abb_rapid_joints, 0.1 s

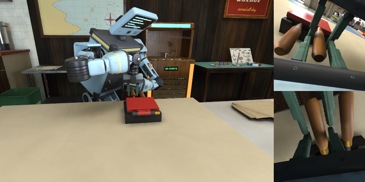R joints 115 51 -83 133 90 -95 -50, 375 -194 64, 0 -1 -100, 75 67 -1, 38. L joints 70 10 -93 121 -40 -59 -94, 358 -172 61, 67 -74 0, -73 -65 22, 38. Torso joints 371. Base. Camera 901 -883 373, -55 77 -32, 81 59 0
T_ROB_R: MoveAbsJ [115.1,50.9,-82.9,133.0,90.5,-95.0,-49.8], vmax, fine, tool0;
T_ROB_R: g_MoveTo 37.6;
T_ROB_L: MoveAbsJ [70.0,9.8,-93.2,121.2,-40.2,-59.5,-94.2], vmax, fine, tool0;
T_ROB_L: g_MoveTo 38.4;
Set_torso [370.9];
Set_base [0.0,0.0,0.0];

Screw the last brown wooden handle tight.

T_ROB_L: MoveAbsJ [63.5,9.8,-88.0,121.2,-40.4,-55.1,-81.0], vmax, fine, tool0;
Set_base [0.1,0.1,0.0];
